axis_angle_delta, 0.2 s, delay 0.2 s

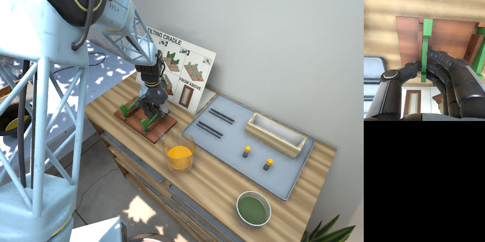R 612 -282 69, 2 3 -100, 80 60 4, 6, tips 0 -16 176, 30 13 178, 0 13 178, -30 13 177. Base. Camera -10 -265 756, 62 -13 -78, -25 -97 -4

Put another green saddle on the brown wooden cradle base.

position: -0.1 0.0 -0.1; rotation: -0.89 0.19 0.42 0.3; gripper: 0.8; thumb: 0.0 -0.1 0.0; index: 0.0 0.1 0.0; middle: 0.0 0.1 0.0; ring: 0.0 0.1 0.0
base: 0.0 0.0 0.0
